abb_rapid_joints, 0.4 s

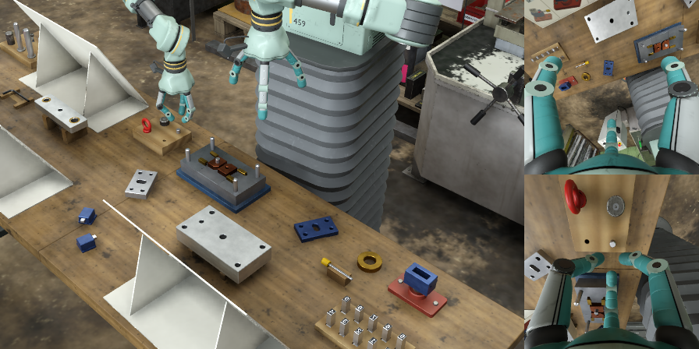R joints 67 72 -97 139 -145 92 81, 285 -311 97, 0 0 -100, -80 60 0, 26, tips 0 -21 147, 18 10 146, -18 10 146. L joints 115 27 -91 94 -109 123 -64, 477 109 431, 0 0 -100, 0 -100 0, 142, tips 0 82 147, 71 -41 147, -71 -41 147. Torso joints 506. Camera 1532 830 1243, -64 -44 -63, -57 82 1
T_ROB_R: MoveAbsJ [66.9,71.9,-97.3,139.3,-144.9,91.9,80.9], vmax, fine, tool0;
T_ROB_R: g_MoveTo 26.0;
T_ROB_R: Set_thumb [0.0,-21.1,146.7];
T_ROB_R: Set_index [18.1,10.4,146.2];
T_ROB_R: Set_middle [-18.2,10.5,146.2];
T_ROB_L: MoveAbsJ [115.1,26.9,-90.6,93.9,-109.4,122.7,-63.7], vmax, fine, tool0;
T_ROB_L: g_MoveTo 142.1;
T_ROB_L: Set_thumb [0.0,82.0,146.6];
T_ROB_L: Set_index [71.1,-41.0,146.5];
T_ROB_L: Set_middle [-71.1,-41.0,146.5];
Set_torso [505.6];

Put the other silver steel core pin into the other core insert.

T_ROB_R: MoveAbsJ [63.8,71.6,-101.7,134.9,-147.8,84.6,82.6], vmax, fine, tool0;
T_ROB_R: g_MoveTo 26.3;
T_ROB_R: Set_thumb [0.0,-20.7,146.9];
T_ROB_R: Set_index [18.2,10.4,146.1];
T_ROB_R: Set_middle [-18.6,10.6,146.6];
T_ROB_L: MoveAbsJ [115.0,26.9,-90.6,93.9,-109.4,122.7,-63.7], vmax, fine, tool0;
